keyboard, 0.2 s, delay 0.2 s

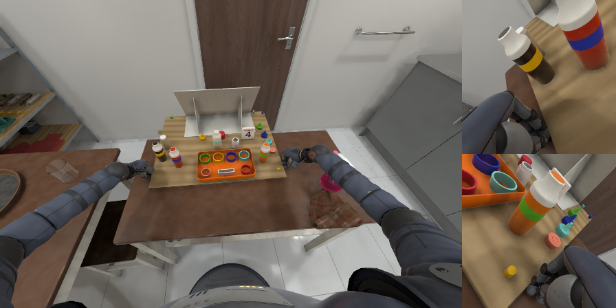R 276 687 493, 1 100 0, -47 1 88, 0, tips 13 57 118, 22 44 123, 5 40 119, -10 43 56, -22 42 51. L -397 688 429, -1 100 0, 10 0 -99, 0, tips 15 -44 123, 23 -48 125, 6 -47 123, -10 -40 58, -21 -40 52. Base. Camera 702, 0 77 64, 100 0 0

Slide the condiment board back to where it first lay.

R> a3 L> d3 thumb 0 0 1 ring 1 -1 -1
